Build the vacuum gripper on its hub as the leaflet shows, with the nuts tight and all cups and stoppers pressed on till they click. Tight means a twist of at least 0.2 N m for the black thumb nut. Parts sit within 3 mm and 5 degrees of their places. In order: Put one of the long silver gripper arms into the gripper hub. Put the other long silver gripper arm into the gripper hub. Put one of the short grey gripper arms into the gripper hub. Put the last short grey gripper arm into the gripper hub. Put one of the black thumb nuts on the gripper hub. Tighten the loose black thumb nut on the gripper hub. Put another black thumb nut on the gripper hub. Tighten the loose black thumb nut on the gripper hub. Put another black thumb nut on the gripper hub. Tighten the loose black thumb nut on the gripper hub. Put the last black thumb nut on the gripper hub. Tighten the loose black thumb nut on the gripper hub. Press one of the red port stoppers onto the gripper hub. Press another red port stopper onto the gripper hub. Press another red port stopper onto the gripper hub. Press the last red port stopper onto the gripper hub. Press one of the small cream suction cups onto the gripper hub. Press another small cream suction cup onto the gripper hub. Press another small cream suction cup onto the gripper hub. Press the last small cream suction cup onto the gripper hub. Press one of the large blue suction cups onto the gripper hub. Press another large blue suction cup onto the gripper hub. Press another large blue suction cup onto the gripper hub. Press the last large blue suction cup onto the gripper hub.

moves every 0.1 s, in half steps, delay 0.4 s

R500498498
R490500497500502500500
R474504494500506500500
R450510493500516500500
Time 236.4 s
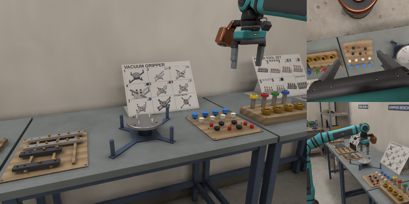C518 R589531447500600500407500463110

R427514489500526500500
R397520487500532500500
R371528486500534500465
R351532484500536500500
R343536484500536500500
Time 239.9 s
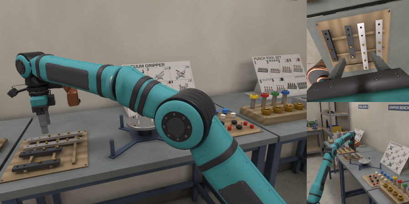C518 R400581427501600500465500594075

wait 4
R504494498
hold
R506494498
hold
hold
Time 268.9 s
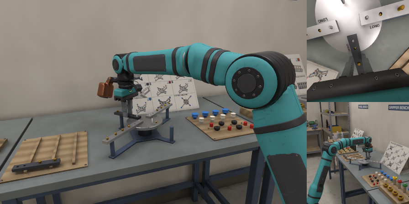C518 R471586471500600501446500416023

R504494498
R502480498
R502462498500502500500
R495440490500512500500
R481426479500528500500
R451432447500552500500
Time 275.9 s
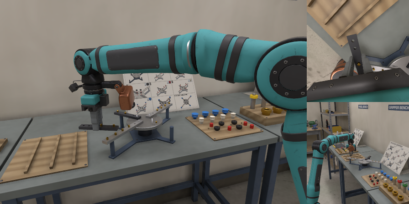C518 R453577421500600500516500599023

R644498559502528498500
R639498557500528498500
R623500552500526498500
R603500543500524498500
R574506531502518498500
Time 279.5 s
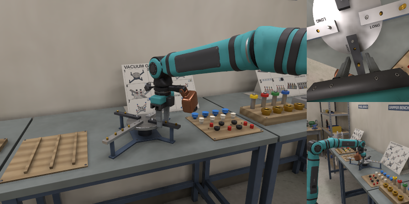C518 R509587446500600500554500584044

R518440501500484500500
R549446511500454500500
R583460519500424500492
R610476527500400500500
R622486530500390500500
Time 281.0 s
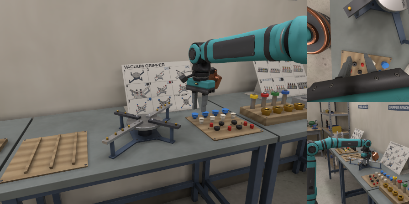C518 R550577457499600499430500572036

R526558504502422498500
R510544501500444498500
R504524500500468500500
hold
R500502498
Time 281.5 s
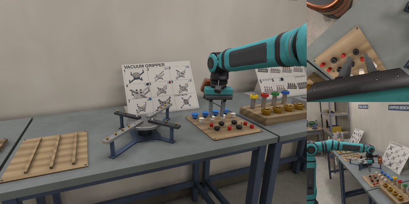C518 R569588462499600500400499502036

hold
hold
hold
hold
hold
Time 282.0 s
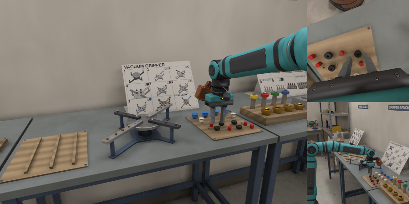C518 R570594462500600500403500476036

R498496498
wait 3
R500512498
R502526498
R502534498
R502532498
R500526498
R500518498
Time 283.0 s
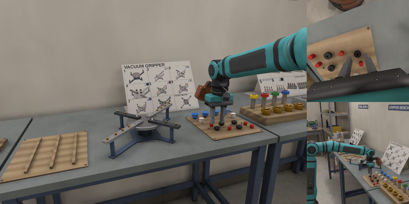C518 R570594462500600500403500477036

hold
hold
hold
R500498498500500500464
hold
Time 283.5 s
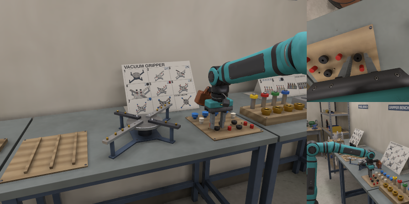C518 R570600462500600500403500477036

hold
hold
R500492498
R500482498
R500466498
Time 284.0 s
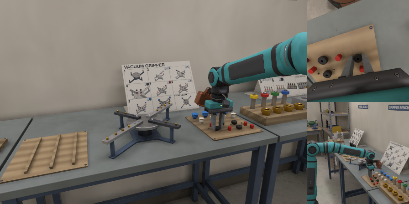C518 R570601462500600500403500477025

R500452498
R500452498
R500466498
hold
hold
hold
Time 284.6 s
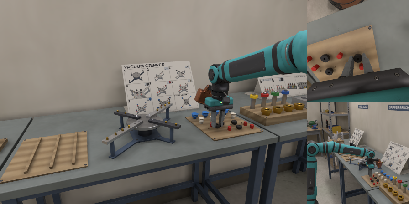C518 R570597462500600500403500477025

hold
R498488498502492500500
R494478500502480500500
R482464499500460500500
R468458500500438500500
R446454503500416500500
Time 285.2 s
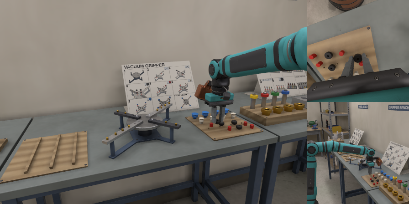C518 R570593462500600500403500477025

R426454503500400500500
R414458504500390500500
R405464506500386500500
R403470506498384502500
R401474506498384502500
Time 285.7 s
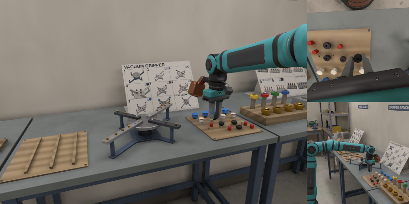C518 R566587463500600500415500448024

R399476506498386502500
R397480505500386500500
R397482505500386500500
R399482506500384500500
R399484506500384502500
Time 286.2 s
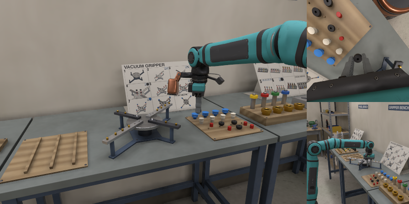C518 R547580464500600500479500402024

R399484506500384502500
R399484506500384500500
R399486506500384500500
R401486506500384500500
R405488506500386500500
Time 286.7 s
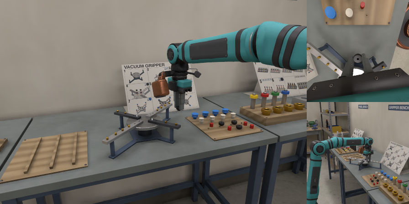C518 R526576465500600500558500418024

R416488505500392500500
R430492504500402500500
R454500501500424500500
R476508500500446500500
R490508499500468502500
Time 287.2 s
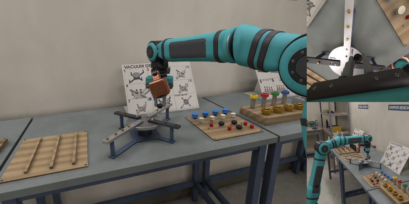C518 R505574466500600500599500487024

R498504498
hold
hold
hold
hold
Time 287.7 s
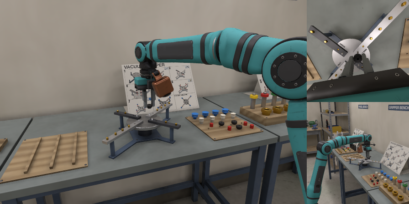C518 R495574467500600500593500537024

hold
R504496500
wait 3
R504512498
R504524498
R504530498
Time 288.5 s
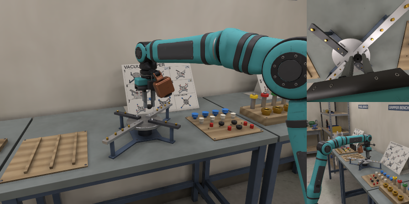C518 R495575467500600500591500541024

R502526500
R502518498
R502516498
R502512498
R502510498
hold
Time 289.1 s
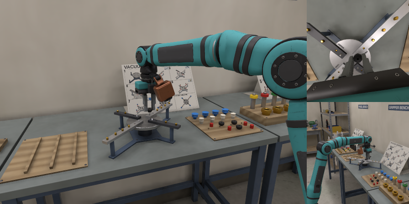C518 R496579467500600500591500541024

hold
hold
R502504500500544498500
R502504500500588498500
R502504500500624500500
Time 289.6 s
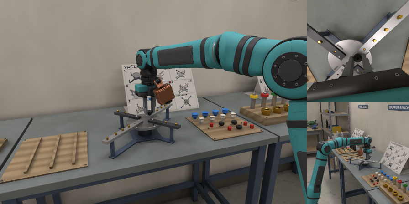C518 R496581466499600500591501541023

R504504500500636500500
R504504500500640500500
R504504500500640500500
R504504500500642500500
R504502500500642500500
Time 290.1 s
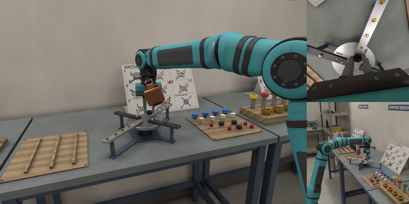C518 R495581466500600500600500495023

R504502500500642500500
R504502500502642500500
R504502500502642500500
R506502500502642500500
R506502500502640500500
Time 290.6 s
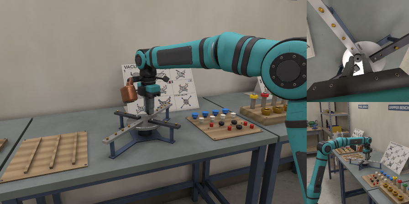C518 R495582467500600500550500413023

R506502500502640500500
R506502498500640500500
R506502498500642500500
R506502498500642498500
R504502498500642498500
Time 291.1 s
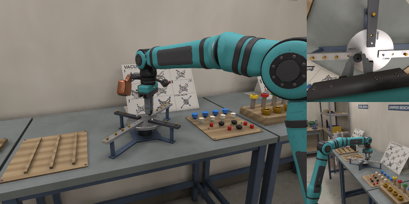C518 R495582467500600500454500411023

R504502498500642498500
R504502498500642498500
R504502498500642498500
R504502498500640498500
R504502498498640500500
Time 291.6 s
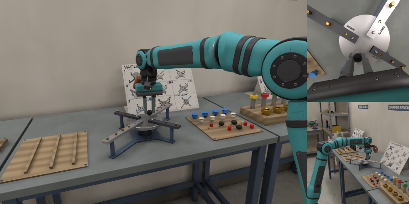C518 R495582467499600500400499491023

R504502498498640500500
R504502498498642500500
R504502498500642498500
R502502498498642498500
R502502498498642500500
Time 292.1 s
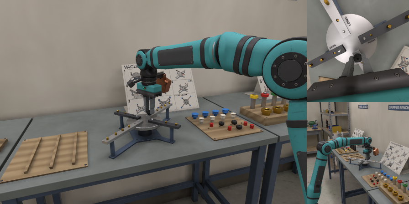C518 R496582467500600500431499573023

R502502498498640500500
R502502498500614500500
R502502500500570500500
hold
hold
